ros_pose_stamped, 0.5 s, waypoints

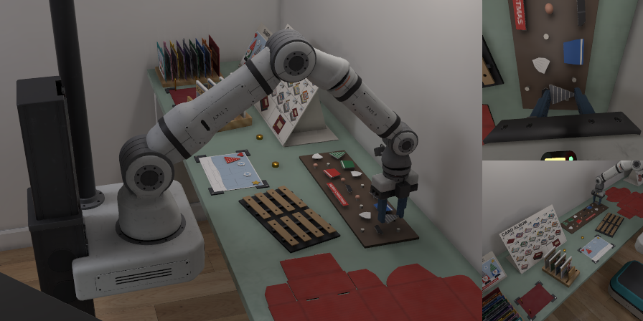R 677 -29 45, 1 0 -100, 99 12 1, 46. Base. Camera -109 -1360 1035, 24 84 -48, 96 -28 0
pose: {position: {x: 0.6770, y: -0.0294, z: 0.0452}, orientation: {x: 0.662, y: 0.750, z: 0.004, w: 0.005}}
gripper: {position: 0.0461}
base: {forward: 0.0000, left: 0.0000, turn_left: 0.000}

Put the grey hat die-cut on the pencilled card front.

pose: {position: {x: 0.5589, y: 0.1317, z: 0.0467}, orientation: {x: 0.682, y: 0.731, z: 0.004, w: 0.004}}
gripper: {position: 0.0437}
